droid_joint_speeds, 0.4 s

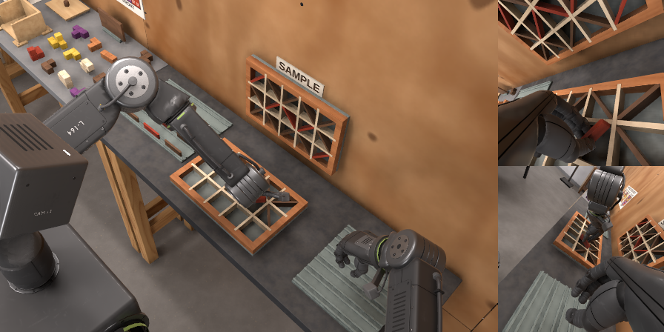R joints 96 64 -97 96 123 -65 -56, 500 -254 130, 0 0 -100, 17 99 0, 14, tips 13 26 104, 20 53 105, 5 53 105, -9 33 55, -17 33 50. L joints 109 4 -130 94 79 -76 136, 528 42 39, -1 0 -100, -71 -71 0, 1, tips 14 -31 104, 20 -45 105, 6 -45 105, -9 -36 47, -18 -35 43. Torso joints 703. Base. Camera 41 -435 995, 45 45 -78, 71 -70 0

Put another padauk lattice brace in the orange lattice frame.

[-0.01, 0.00, 0.00, 0.00, 0.00, 0.00, -0.01, 0.82, 0.000, 0.000, 0.000, 0.000, 0.000, 0.000, 0.000, 0.000, 0.000, 0.000, 0.000, 0.000, 0.000, 0.000, 0.000, 0.00, -0.04, -0.05, -0.02, 0.00, 0.05, 0.00, 1.00, -0.004, 0.000, -0.002, 0.000, 0.000, 0.000, 0.000, 0.000, 0.000, 0.000, 0.000, 0.000, 0.000, 0.000, 0.000, 0.002, 0.000, 0.000, 0.000]
